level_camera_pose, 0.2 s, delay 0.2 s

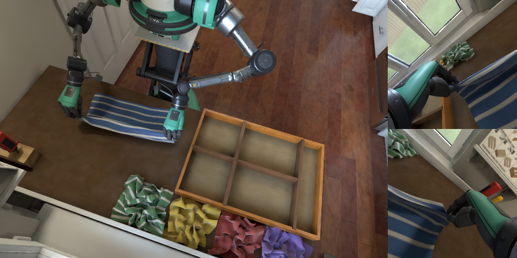R -448 923 548, -5 98 -18, -27 -19 -95, 0, tips 14 37 125, 22 51 126, 4 53 126, -12 47 122, -28 49 109. L -42 915 457, -5 98 -18, 27 19 94, 0, tips 15 -39 125, 24 -51 126, 4 -51 125, -13 -47 122, -28 -49 110. Base. Camera 1764, 6 88 47, 100 -7 0
R388731387495598482473481405000t500500500i500500500m500500500r500500500l500500500 L489729364495598482527519594000t500500500i500500500m500500500r500500500l500500500 B500500500

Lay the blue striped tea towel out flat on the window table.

R389733395494596472478471407000t503523491i498486494m501492496 L490730376494596472522529593000t502475490i496513495m500506497
